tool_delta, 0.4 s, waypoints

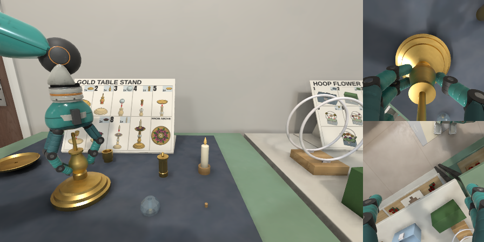R 422 -22 19, 0 100 0, -85 0 52, 126, tips 0 -75 146, 12 74 147, -12 74 147. L -243 201 365, 0 100 0, 66 0 75, 34, tips 0 26 145, 12 -25 146, -12 -25 146. Base. Camera 291, 0 26 96, 100 0 0

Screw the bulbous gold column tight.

R500500500 L501499500500500426510t500506500i500495500m500494500 B500500500
